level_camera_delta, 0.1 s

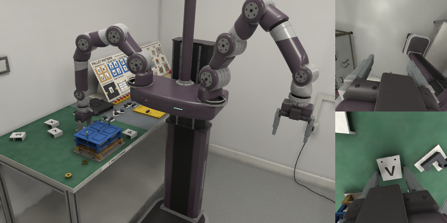R -427 793 1387, 0 100 0, 36 0 93, 68. L 457 493 883, 0 100 0, -88 0 48, 94. Base. Camera 817, 2 43 90, 100 -4 0

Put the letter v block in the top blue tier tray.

R500504500500500500500 L500500500 B500500500
